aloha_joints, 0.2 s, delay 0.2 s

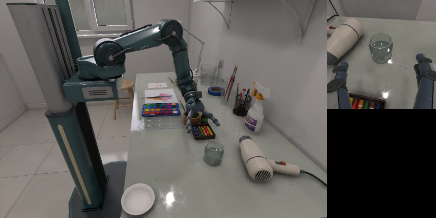R joints 50 -66 67 101 -78 62 -104, 488 -213 106, 17 -85 -50, -98 -19 0, 106, tips 0 -63 122, 10 61 123, -10 61 123. Torso joints 707. Camera 281 -742 495, 8 87 -49, 99 -11 -2
[0.869, -1.152, 1.173, 1.755, -1.365, 1.079, -1.809, 1.00, 0.000, -0.063, 0.122, 0.010, 0.061, 0.123, -0.010, 0.061, 0.123, 0.707]

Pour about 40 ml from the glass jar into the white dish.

[0.887, -1.078, 1.296, 1.644, -1.459, 1.058, -1.800, 0.88, 0.000, -0.055, 0.122, 0.010, 0.054, 0.123, -0.010, 0.054, 0.123, 0.707]
